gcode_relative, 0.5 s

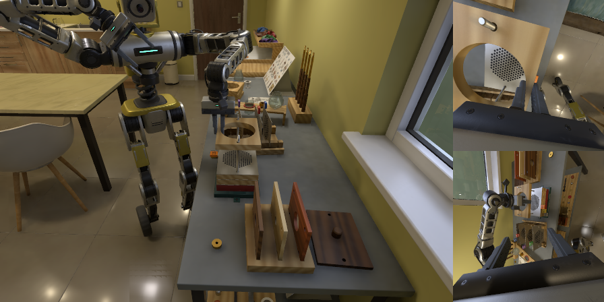R 329 -68 465, 44 58 -69, -12 -72 -68, 75. L 529 117 222, 0 0 -100, -50 -87 0, 13. Base. Camera 1241 -235 653, -74 40 -55, 47 88 0

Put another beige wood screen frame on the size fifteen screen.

T2 G91 G1 X-0.9 Y0.5 Z-83.3 A0.0 B0.0 C0.0 S0.3
